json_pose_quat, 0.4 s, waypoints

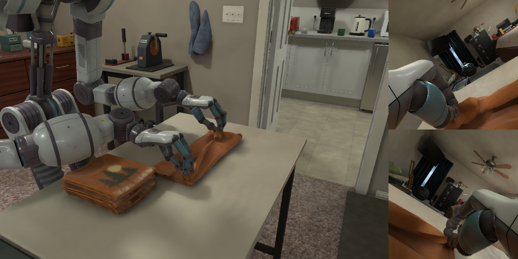R 540 -114 41, 60 -13 -79, 77 -17 61, 0, tips 23 54 151, 36 66 154, 6 65 153. L 559 179 66, 58 -4 -81, -81 6 -59, 0, tips 21 -52 151, 25 -71 155, 6 -67 153. Base. Camera 828 -878 515, -30 87 -39, 94 33 1
{"right": {"position": [0.540, -0.114, 0.041], "rotation": [0.253, 0.737, 0.593, 0.204], "gripper": 0.000, "thumb": [0.023, 0.054, 0.151], "index": [0.036, 0.066, 0.154], "middle": [0.006, 0.065, 0.153]}, "left": {"position": [0.559, 0.179, 0.066], "rotation": [0.210, -0.650, 0.695, -0.224], "gripper": 0.000, "thumb": [0.021, -0.052, 0.151], "index": [0.025, -0.071, 0.155], "middle": [0.006, -0.067, 0.153]}, "base": [0.000, 0.000, 0.000]}

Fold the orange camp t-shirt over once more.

{"right": {"position": [0.558, -0.117, 0.048], "rotation": [0.247, 0.739, 0.594, 0.198], "thumb": [0.026, 0.081, 0.139], "index": [0.029, 0.046, 0.145], "middle": [0.006, 0.057, 0.149]}, "left": {"position": [0.593, 0.172, 0.081], "rotation": [0.194, -0.654, 0.700, -0.210], "thumb": [0.026, -0.079, 0.138], "index": [0.029, -0.047, 0.145], "middle": [0.007, -0.058, 0.149]}}
